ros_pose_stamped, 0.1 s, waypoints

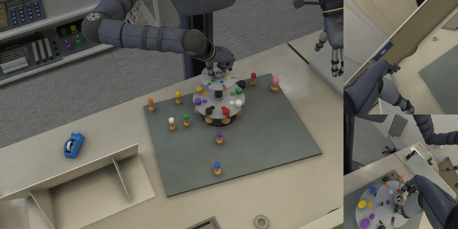R 445 -57 230, 1 1 -100, -39 92 1, 16, tips 15 26 124, 15 68 125, 6 45 63, -10 42 56, -22 42 51. L 570 250 302, 0 0 -100, -100 0 0, 96, tips 15 12 123, 21 -106 124, 4 -106 125, -13 -107 122, -28 -104 102. Camera 1249 -313 1045, -63 6 -77, 21 97 -10
right_pose: {position: {x: 0.4453, y: -0.0571, z: 0.2298}, orientation: {x: -0.197, y: 0.980, z: 0.004, w: 0.005}}
right_gripper: {position: 0.0156}
right_thumb: {thumb_x: 0.0151, thumb_y: 0.0255, thumb_z: 0.1242}
right_index: {index_x: 0.0152, index_y: 0.0677, index_z: 0.1252}
right_middle: {middle_x: 0.0064, middle_y: 0.0446, middle_z: 0.0628}
right_ring: {ring_x: -0.0101, ring_y: 0.0424, ring_z: 0.0562}
right_little: {little_x: -0.0219, little_y: 0.0417, little_z: 0.0511}
left_pose: {position: {x: 0.5704, y: 0.2500, z: 0.3025}, orientation: {x: 0.707, y: -0.707, z: 0.000, w: 0.000}}
left_gripper: {position: 0.0960}
left_thumb: {thumb_x: 0.0150, thumb_y: 0.0120, thumb_z: 0.1231}
left_index: {index_x: 0.0211, index_y: -0.1057, index_z: 0.1242}
left_middle: {middle_x: 0.0040, middle_y: -0.1062, middle_z: 0.1253}
left_ring: {ring_x: -0.0125, ring_y: -0.1069, ring_z: 0.1215}
left_little: {little_x: -0.0281, little_y: -0.1044, little_z: 0.1022}

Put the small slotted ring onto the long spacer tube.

right_pose: {position: {x: 0.4454, y: -0.0570, z: 0.2278}, orientation: {x: -0.198, y: 0.980, z: 0.004, w: 0.005}}
right_gripper: {position: 0.0004}
right_thumb: {thumb_x: 0.0171, thumb_y: 0.0464, thumb_z: 0.1182}
right_index: {index_x: 0.0179, index_y: 0.0484, index_z: 0.1189}
right_middle: {middle_x: 0.0064, middle_y: 0.0445, middle_z: 0.0633}
right_ring: {ring_x: -0.0102, ring_y: 0.0426, ring_z: 0.0558}
right_little: {little_x: -0.0213, little_y: 0.0413, little_z: 0.0511}
